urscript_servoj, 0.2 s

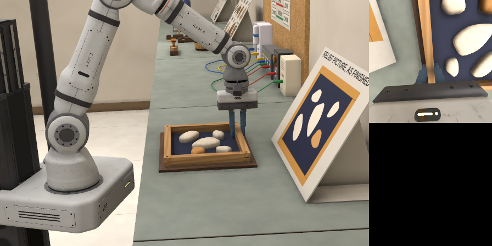R joints -26 18 110 -1 52 98, 491 207 28, 1 -1 -100, -95 -32 0, 17. Torso joints 312. Camera 816 -1291 533, -29 91 -30, 95 29 -5
servoj([-0.4518, 0.3227, 1.9119, -0.0117, 0.9042, 1.7038])
rq_move(215)
set_torso([0.312])

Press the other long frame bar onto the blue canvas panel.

servoj([-0.4530, 0.3316, 1.9188, -0.0160, 0.8871, 1.7079])
rq_move(234)
